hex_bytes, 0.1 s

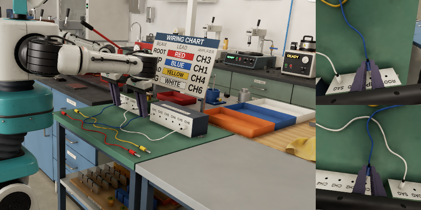R -35 425 1397, 19 97 16, -65 0 76, 12. L -173 425 1560, 19 97 17, -65 0 76, 12. Base. Camera 471, 2 26 97, 100 -6 0

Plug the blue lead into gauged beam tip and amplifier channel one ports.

7E980280B800800800FFF7F2800807800800800FF4800800800
